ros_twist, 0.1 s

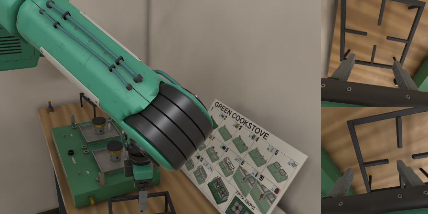R 328 -276 114, -2 0 -100, -28 -96 0, 88. L 459 536 160, 0 0 -100, 11 -99 0, 76. Base. Camera 32 -901 717, 45 79 -42, 87 -48 3

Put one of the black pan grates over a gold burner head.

right_twist: {linear: {x: -0.001, y: -0.001, z: -0.039}, angular: {x: 0.00, y: 0.00, z: 0.00}}
right_gripper: {position: 0.088}
left_twist: {linear: {x: 0.000, y: 0.000, z: 0.000}, angular: {x: 0.00, y: 0.00, z: 0.00}}
left_gripper: {position: 0.076}
cmd_vel: {linear: {x: 0.000, y: 0.000}, angular: {z: 0.00}}
